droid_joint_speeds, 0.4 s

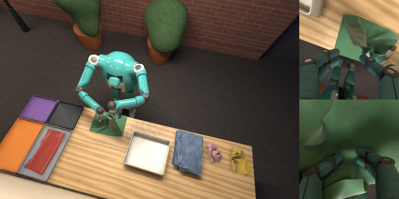R joints 73 26 -68 78 -109 86 -26, 479 -29 818, 0 0 -100, 0 -100 0, 29, tips 0 -24 146, 12 22 147, -12 22 147. L joints 90 46 -60 86 -88 102 -12, 499 128 1046, 0 0 -100, 34 -94 0, 42, tips 0 31 146, 12 -28 147, -12 -28 146. Torso joints 486. Base. Camera 1027 499 2483, -48 -6 -87, -23 97 5

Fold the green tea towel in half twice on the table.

[0.01, 0.01, 0.00, 0.01, 0.00, 0.01, 0.01, 0.76, 0.000, 0.000, 0.000, 0.000, 0.002, -0.003, 0.000, 0.000, 0.000, 0.09, 0.06, -0.10, -0.03, 0.09, -0.04, -0.05, 0.78, 0.000, -0.003, 0.000, 0.000, 0.000, 0.000, 0.000, 0.000, 0.000, -0.001, 0.000, 0.000, 0.000]
